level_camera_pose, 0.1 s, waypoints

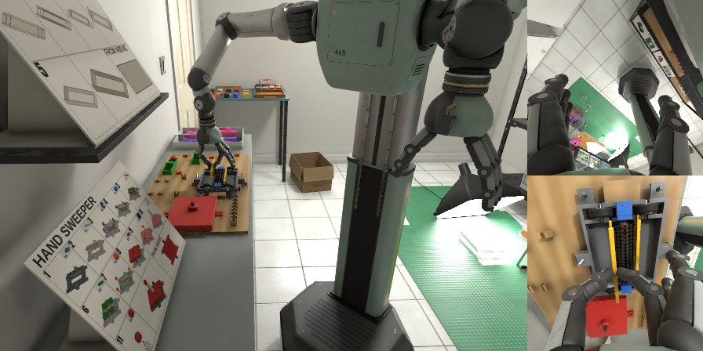R -193 496 1216, 6 100 1, 100 -6 4, 1, tips 0 -10 145, 23 78 144, 0 8 146, -23 80 145. L 296 242 516, 0 100 0, -72 0 69, 126, tips 0 76 145, 23 -74 147, 0 -74 147, -23 -74 147. Base. Camera 1400, 0 41 91, 100 0 0
R452624554506600501600494504001t500500500i500500500m500500500r500500500 L574560379500600500428500569126t500500500i500500500m500500500r500500500 B500500500

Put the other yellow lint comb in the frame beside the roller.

R453629554506600500600494504000t500507497m500488495 L574561379
